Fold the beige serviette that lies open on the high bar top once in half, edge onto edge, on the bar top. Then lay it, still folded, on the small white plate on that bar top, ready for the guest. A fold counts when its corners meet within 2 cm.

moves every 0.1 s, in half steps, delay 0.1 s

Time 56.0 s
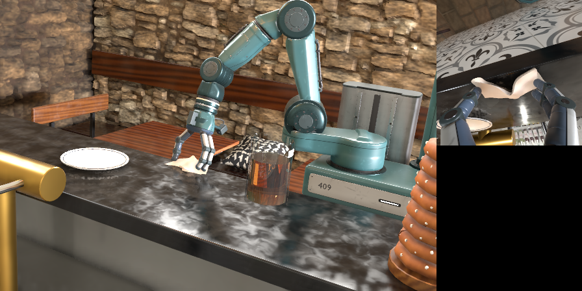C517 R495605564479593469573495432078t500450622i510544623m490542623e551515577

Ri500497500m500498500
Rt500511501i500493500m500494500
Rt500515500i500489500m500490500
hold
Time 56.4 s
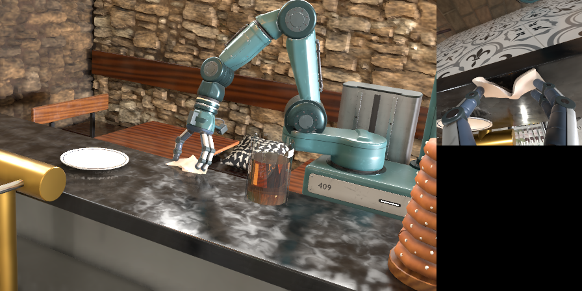C517 R495604565478593470573495432071t500455622i510541623m490539623e552515577

Rt500509500i500494500m500495500
R501502496
R500496498t500501500
R500488498t500503500i500495500m500498500
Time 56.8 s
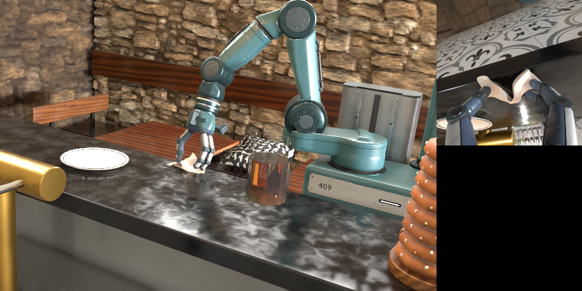C517 R495604564478593470573495432056t500465622i510536623m490533623e552515577

R500478498t500493500i500505500m500508500
R502472498500500502500t500491500i500508500m500510500
R504480499
R502492498i500505500
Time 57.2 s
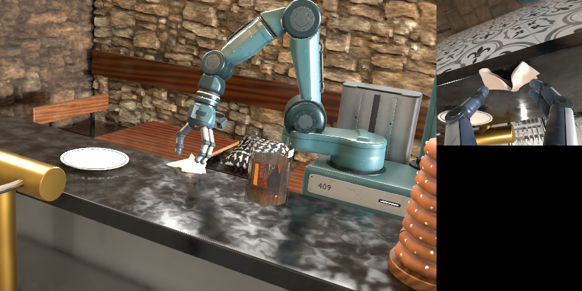C517 R495600564478593469573495432066t500459622i510539623m490539624e555514576

hold
hold
Rt500511500i500491500m500492500
R502498498498500498500t500514500i500488500m500489500
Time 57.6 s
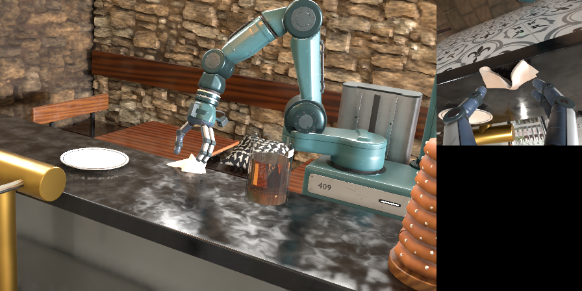C517 R495599564478593469573495432071t500457622i510542623m490542623e555514576

R503498496i500488500m500489500
R503500496498500498500i500489500m500488500
Rt500504500i500495500m500495500
R502500498498498498500t500504500i500495500m500495500
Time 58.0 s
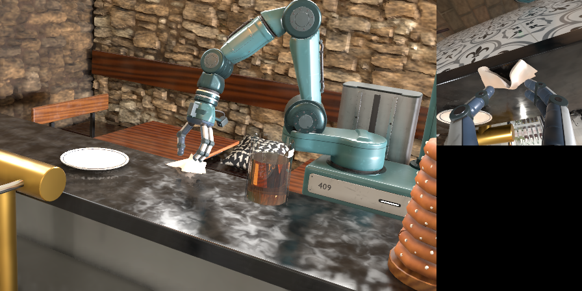C517 R495599564480593468573493432043t500470622i510528623m490528623e554514576

R502500498t500504499i500497499m500497499
R502502498t500512497i500490498m500490498
R502506498t500504499i500497499m500497499
R502508498t500509498i500493499m500493499
